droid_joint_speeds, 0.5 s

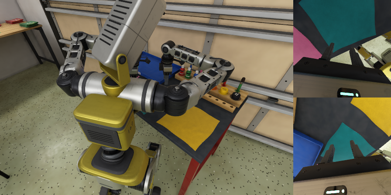R joints 91 40 -82 110 93 -97 -35, 406 -132 126, 0 1 -100, -96 -27 0, 50. L joints 107 26 -98 117 -77 83 17, 339 49 125, 0 1 -100, -95 -30 0, 50. Torso joints 256. Base. Camera -349 -238 648, 72 22 -66, 27 -96 -3

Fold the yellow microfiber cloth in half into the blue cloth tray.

[-0.01, 0.00, -0.01, 0.05, -0.01, 0.00, -0.08, 0.55, -0.01, -0.05, 0.00, -0.01, -0.01, -0.02, 0.12, 0.55, 0.000, 0.000, 0.000, 0.000]
